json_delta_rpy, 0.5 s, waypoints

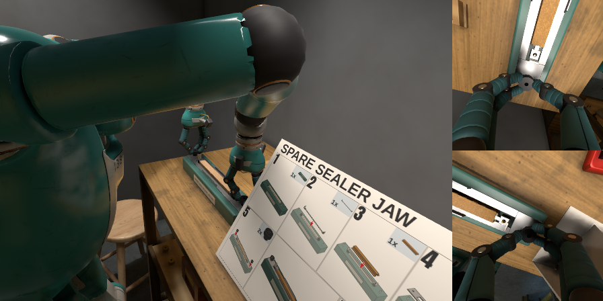R 436 -65 77, 0 0 -100, 64 -77 0, 13, tips 0 -15 144, 12 14 145, -12 15 145. L 379 245 81, 1 0 -100, -92 -39 -1, 13, tips 0 16 144, 12 -16 145, -12 -14 145. Base. Camera 182 -606 486, 31 85 -42, 94 -32 5

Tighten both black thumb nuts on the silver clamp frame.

{"right": {"position": {"x": 2.2, "y": 0.5, "z": 0.9}, "rotation": {"roll": 0.0, "pitch": 0.0, "yaw": -48.0}, "grip": 0.00, "thumb": {"thumb_x": 0.0, "thumb_y": 31.3, "thumb_z": -19.5}, "index": {"index_x": 0.0, "index_y": -24.9, "index_z": -12.0}, "middle": {"middle_x": 0.0, "middle_y": -24.8, "middle_z": -12.0}}, "left": {"position": {"x": 0.1, "y": 1.1, "z": 0.9}, "rotation": {"roll": 0.1, "pitch": 0.5, "yaw": -50.0}, "grip": 0.00, "thumb": {"thumb_x": 0.0, "thumb_y": -32.5, "thumb_z": -20.2}, "index": {"index_x": 0.0, "index_y": 26.2, "index_z": -13.1}, "middle": {"middle_x": 0.0, "middle_y": 24.6, "middle_z": -12.7}}, "base": {"forward": -0.1, "left": -0.1, "turn_left": 0.0}}
